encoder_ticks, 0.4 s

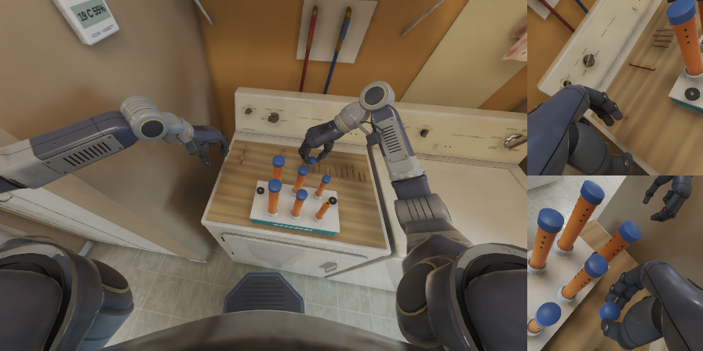R joints 38 58 -49 81 83 -103 -60, 489 -165 1117, 0 0 -100, -4 100 0, 17, tips 15 30 124, 23 63 125, 6 62 125, -10 41 58, -22 40 53. L joints 59 92 -90 108 85 -53 11, 480 154 1137, 0 0 -100, -77 64 0, 45, tips 15 -17 124, 24 -77 126, 7 -76 125, -10 -40 66, -21 -39 59. Torso joints 719. Base. Head 0 55. Camera 107 0 1569, 57 0 -82, 0 -100 0
2485,2713,1494,2971,2991,878,1368,17,15,30,124,23,63,125,6,62,125,-10,41,58,-22,40,53,2720,3095,1023,3278,3013,1448,2179,45,15,-17,124,24,-77,126,7,-76,125,-10,-40,66,-21,-39,59,719,0,0,2048,2048,2673

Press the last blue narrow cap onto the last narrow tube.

2661,2748,1478,3303,3019,911,1831,3,17,51,117,22,51,121,5,52,121,-10,41,57,-21,41,51,2720,3095,1023,3279,3015,1447,2179,45,15,-17,124,24,-77,125,7,-76,125,-10,-40,66,-21,-39,59,718,0,0,2048,2047,2673
